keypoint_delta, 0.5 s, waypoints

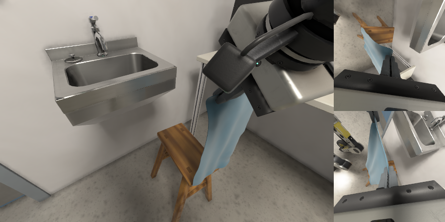R 251 137 282, -74 65 17, -32 -56 76, 2. L 100 131 200, -10 84 54, -30 -54 78, 2. Head 10 40. Camera 1068, 0 64 77, 100 0 0

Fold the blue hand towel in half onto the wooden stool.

R498505504503503498504509491 L500498504500506490499501497
